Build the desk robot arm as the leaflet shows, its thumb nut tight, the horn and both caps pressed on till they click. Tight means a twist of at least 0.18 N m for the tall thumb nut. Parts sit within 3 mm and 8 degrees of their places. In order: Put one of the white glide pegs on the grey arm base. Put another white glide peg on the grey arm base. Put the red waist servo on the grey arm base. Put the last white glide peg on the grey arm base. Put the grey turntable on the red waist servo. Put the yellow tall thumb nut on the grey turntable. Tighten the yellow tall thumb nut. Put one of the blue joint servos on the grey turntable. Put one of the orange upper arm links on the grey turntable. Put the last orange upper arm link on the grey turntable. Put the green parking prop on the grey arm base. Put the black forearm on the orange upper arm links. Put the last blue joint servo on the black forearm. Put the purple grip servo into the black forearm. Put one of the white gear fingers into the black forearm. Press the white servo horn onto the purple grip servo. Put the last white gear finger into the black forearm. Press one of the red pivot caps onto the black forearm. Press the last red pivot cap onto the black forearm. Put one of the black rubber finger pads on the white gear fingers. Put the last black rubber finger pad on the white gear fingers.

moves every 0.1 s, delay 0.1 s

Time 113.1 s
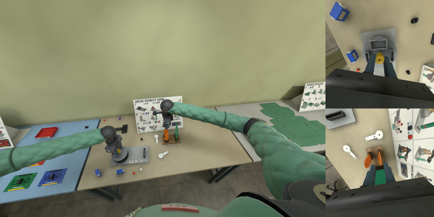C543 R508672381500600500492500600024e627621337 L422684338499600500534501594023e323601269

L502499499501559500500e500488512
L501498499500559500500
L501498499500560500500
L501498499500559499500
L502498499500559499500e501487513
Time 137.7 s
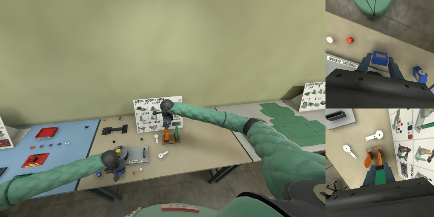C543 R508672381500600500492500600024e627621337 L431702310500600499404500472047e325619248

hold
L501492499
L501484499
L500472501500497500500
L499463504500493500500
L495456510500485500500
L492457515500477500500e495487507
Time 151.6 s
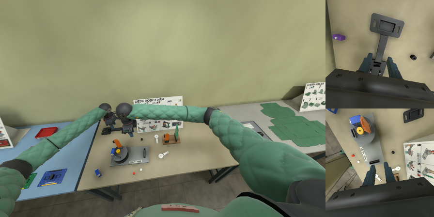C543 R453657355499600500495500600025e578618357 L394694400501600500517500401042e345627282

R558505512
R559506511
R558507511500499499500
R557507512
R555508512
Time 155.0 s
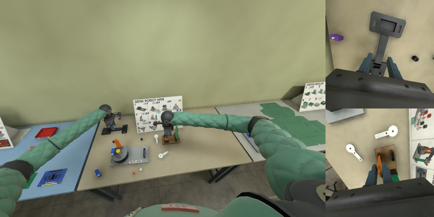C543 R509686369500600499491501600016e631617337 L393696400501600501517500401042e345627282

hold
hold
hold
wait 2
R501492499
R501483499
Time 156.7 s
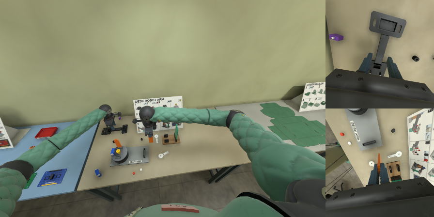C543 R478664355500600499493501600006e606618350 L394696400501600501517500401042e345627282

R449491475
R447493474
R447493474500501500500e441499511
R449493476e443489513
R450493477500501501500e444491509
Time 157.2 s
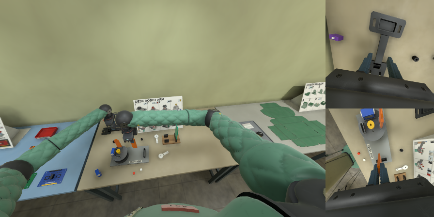C543 R451660342500600500495500600006e577621356 L394696400501600501517500401042e345627282

R450495476e444498502
R455499477500501501500e449505496
R460503480e454506493
R474509486
R486512492
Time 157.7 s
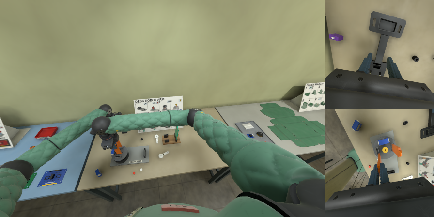C543 R428660332500600500496500600006e551621357 L395696400501600501517500401042e346627282

R495510497
R500506499
hold
hold
hold
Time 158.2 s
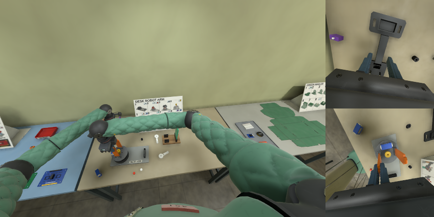C543 R425664331499600500496500600006e548623355 L395696400501600501517500401042e346627282

hold
hold
R501502499500500499500
R501504498500499499500
R501503498
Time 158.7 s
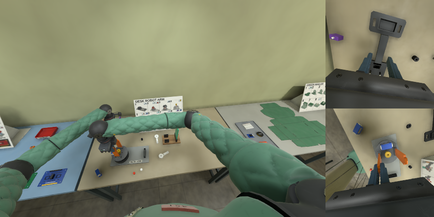C543 R425665331500600500496500600006e547623355 L395696400501600501517500401042e346627282

hold
hold
R501499499
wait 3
R501499499
R502502499
R502504499
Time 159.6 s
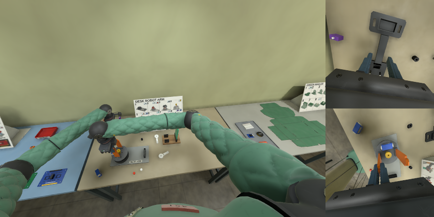C543 R425666330500600500495500600006e547623355 L395696400501600501517500401042e346627282

R502505500
R501504499
R501505499
R501505498
R501505498
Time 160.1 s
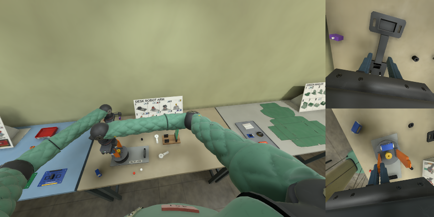C543 R425670331500600500495500600006e548624354 L395696400501600501517500401042e346627282

R501504499
R501504499
R502504499
R502503499
R501502499
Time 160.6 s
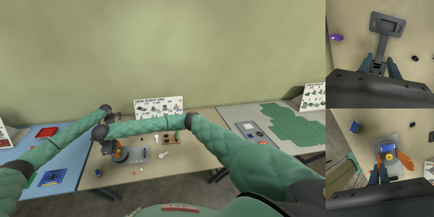C543 R425672331500600500495500600006e548625353 L395696400501600501517500401042e346627282

hold
hold
R501501499500500500514
R501499500500500500511
hold
hold
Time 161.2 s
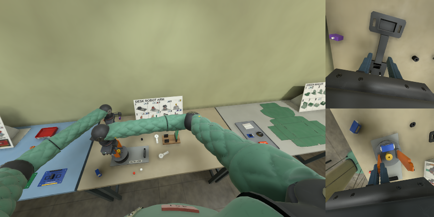C543 R425672331500600500495500600009e548625354 L394697401501600501517500401042e346627282

hold
R502498498
hold
hold
hold
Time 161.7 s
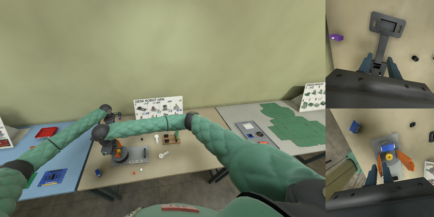C543 R425672331500600500495500600017e548625353 L395696400501600501517500401042e346627282

R501492499
R502483499
R504470500500499501500
R509463502500497501508e503486509
R524467510500490500500e519482512
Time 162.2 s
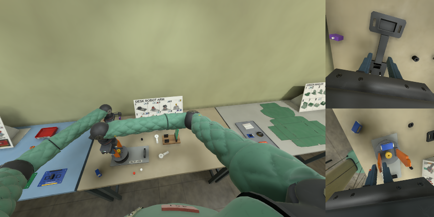C543 R426667331500600500494500600017e548623355 L395696400501600501517500401042e346627282

R541478517500482500500e537480514
R554485522500477500500e552478514
R559489523500475500500e558478511
R560493524500475500500
R560495524500474500500
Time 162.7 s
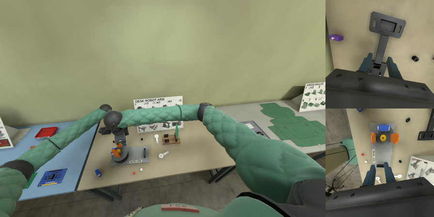C543 R445655339499600500465500594025e569612361 L395696400501600501517500401042e346627282

R558496523500475499500
R557497524500475499500
R557498524500475499500
R558498524500475500500
R559498525500475500500
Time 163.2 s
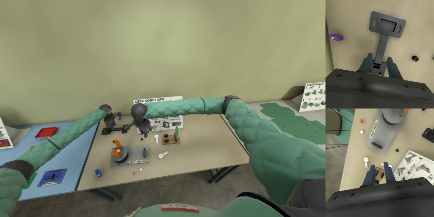C543 R474654352500600500427500568025e600600361 L394696400501600501517500401042e345627282

R559498525500476500500
R561499525500475500500
R559499524500475500500
R557501524500475499500
R555503524500476499500
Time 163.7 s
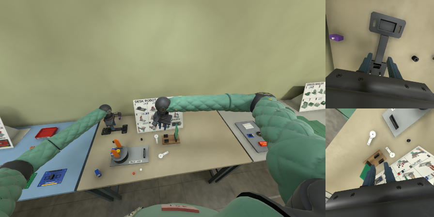C543 R503654364499600500405499530025e630589351 L393696400501600501517500401042e344627282

R550507521500478499500
R543510517500481500500
R530514512500487500500
R518516507500493500500
R506512502
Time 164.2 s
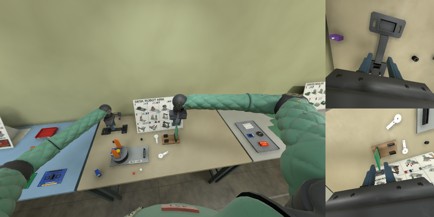C543 R526659374499600500400499495025e647583340 L393696400501600501517500401042e344627282

R502507500
hold
R500500498
hold
hold
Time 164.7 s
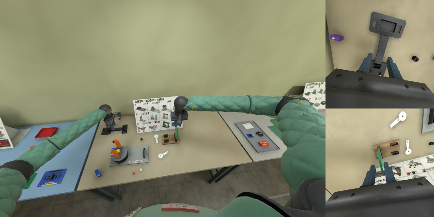C543 R527663375500600500400500493025e648584339 L393696400501600501517500401042e344627282

hold
hold
R499499499
hold
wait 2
R499506500501499500500
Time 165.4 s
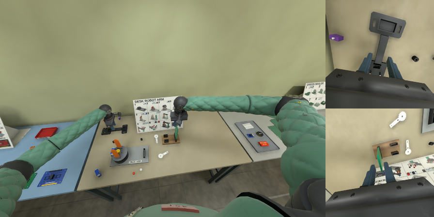C543 R527663375500600500400500493025e648584339 L393696400501600501517500401042e344627282

R499514501501498500500
R499522500
R500523500
R500520499
R501515499500500500491
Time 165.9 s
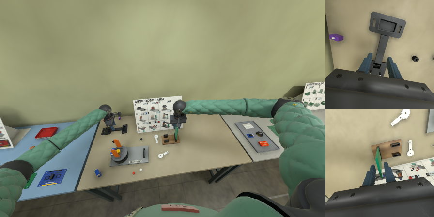C543 R527672376500600500400500491025e646588339 L393696400501600501517500401042e344627282

R501508499
R500503499
hold
hold
R501499499500500500485
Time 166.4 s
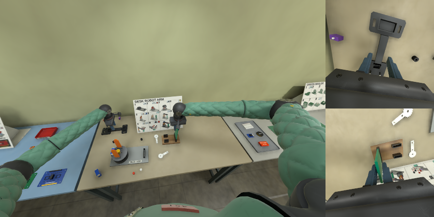C543 R527675376500600500400500491016e645590339 L393696400501600501517500401042e344627282

hold
hold
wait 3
R500492498
R500483498
R500471498
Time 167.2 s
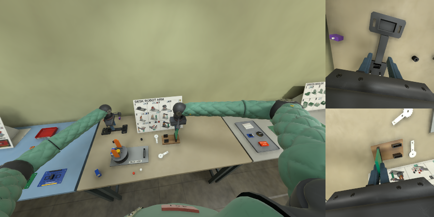C543 R527675376500600500400500491006e646590339 L393696400501600501517500401042e344627282

R497463497e498485507
R482464490e486488515
R465471481
R452481473
R448489470
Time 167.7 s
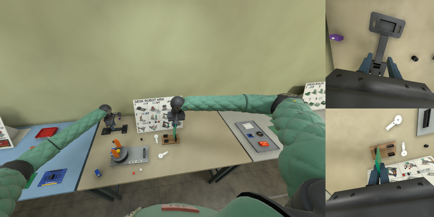C543 R519660372500600500400500491006e642584343 L393696400501600501517501401042e344627282

R446495469
R448498471
R449499470
R449501469500501501500
R449503469
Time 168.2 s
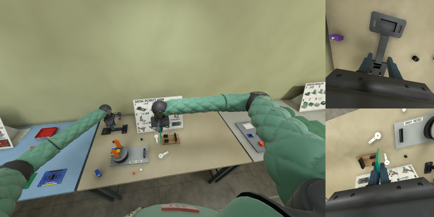C543 R493657357500600500400500491006e620591355 L394697400501600501517500401042e345627282

R450506471
R455509475
R461512478
R475515485
R487516491
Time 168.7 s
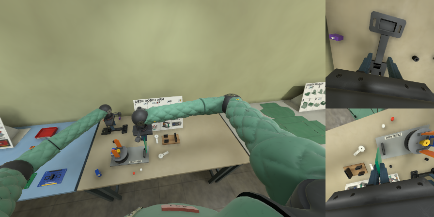C543 R469662344500600500400500492006e595600362 L394697400501600501517500401042e345627282

R497511498
R500505499
R501501499
hold
hold
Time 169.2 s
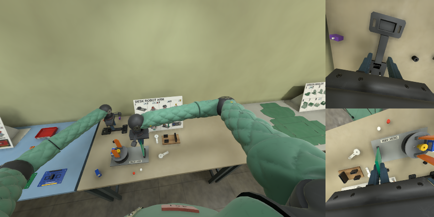C543 R465667342499600500400499492006e591603362 L394696400501600501517500401042e345627282

hold
R502501500500500499500
R503502502
R503502501
R503500500
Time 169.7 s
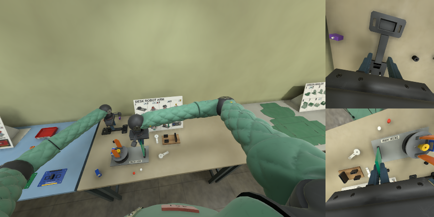C543 R466668343500600500400500492006e591603362 L394696400501600501517500401042e345627282

hold
hold
hold
R501500499
R501502499500501500500
R501504499
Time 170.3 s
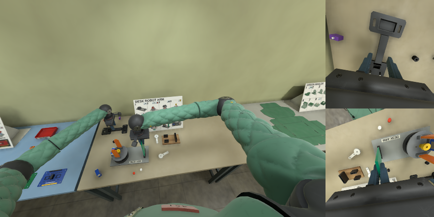C543 R466669343500600500400500492006e591604362 L394696400501600501517500401042e345627282

R501504499
R501504499
R502504499
R502505499
R502504499
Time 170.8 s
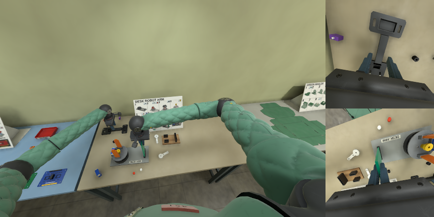C543 R466671343500600500400500493006e591605361 L394696400501600501517500401042e345627282

R501504499
R501505499
R502505499
R502504499
R502502499
